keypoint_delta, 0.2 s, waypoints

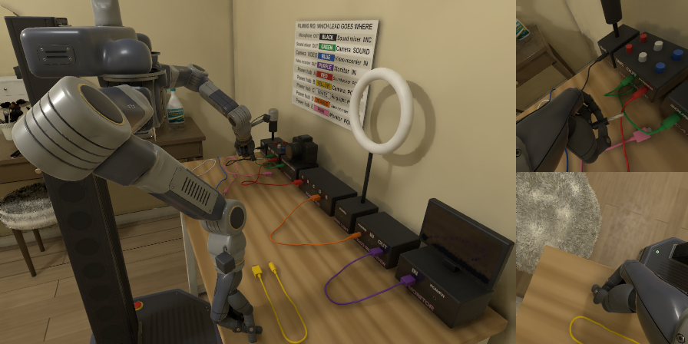R -3 542 423, 69 71 -16, -72 64 -25, 0, tips 30 55 118, 19 39 120, 6 45 63, -10 43 56, -22 42 51. L -17 516 1201, 27 96 -12, 18 -17 -97, 1, tips 18 -35 106, 19 -57 107, 6 -45 63, -10 -43 56, -22 -42 51. Base. Camera 567, 0 43 91, 100 0 0

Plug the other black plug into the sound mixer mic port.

R502499501497502499497501499t491522487i506476482m500500500r499500499l501500501 L489507547505499512501498502t501490495i502510494m500500500r500500500l500500500 B500500500
